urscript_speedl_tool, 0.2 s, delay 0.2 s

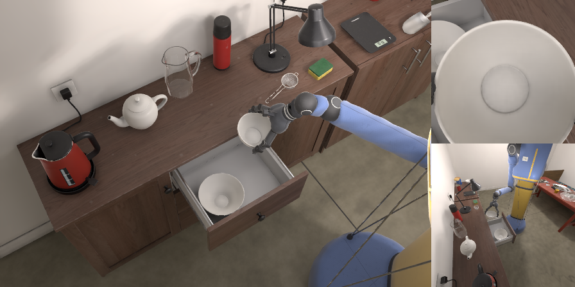R 152 1417 898, -56 82 10, 1 -12 99, 141, tips 0 -78 178, 15 84 178, -15 88 179. Camera 2310, 0 86 51, 100 0 0

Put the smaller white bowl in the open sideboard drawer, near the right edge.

speedl(in_tool([-0.058, -0.099, 0.080, 0.42, -0.10, -0.46]), a=5)
rq_move(43)
set_thumb([0.000, 0.000, 0.000])
set_index([0.000, 0.000, 0.000])
set_middle([0.000, 0.000, 0.000])
